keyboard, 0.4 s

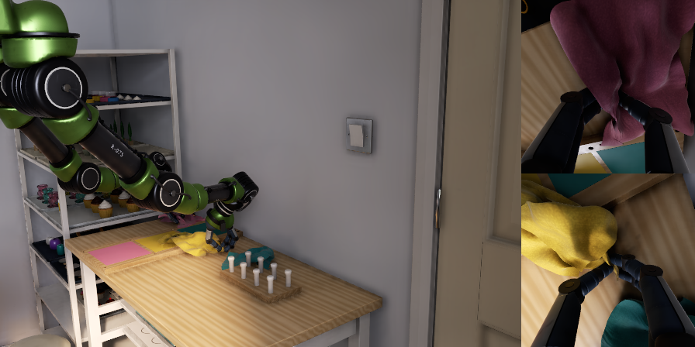R -148 583 1577, -8 93 35, 96 -3 29, 0, tips 0 -1 145, 12 10 148, -12 20 144. L -340 585 1900, 0 100 -1, 97 0 25, 0, tips 0 13 143, 12 2 144, -12 2 145. Base. Camera 1383, -1 21 98, 100 3 0

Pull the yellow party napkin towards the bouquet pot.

R> d2 s3
